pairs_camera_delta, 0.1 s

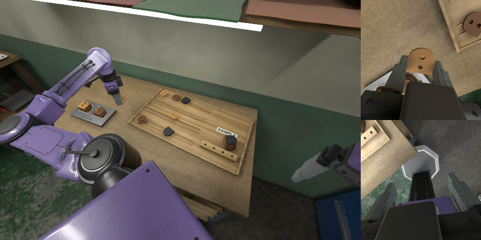R 254 131 241, 0 63 78, 64 59 -48, 94. L -308 -104 725, 0 62 78, 39 72 -57, 46. Base. Head 50 51. Camera 597, 0 -63 -78

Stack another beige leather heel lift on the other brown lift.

R: position x=+0 y=+0 z=+0 | L: position x=-68 y=+13 z=-10 rotation rx=-0.5 ry=-17.7 rz=-21.0 grip=-10 | base forward=+0 left=+0 turn_left=+0.0
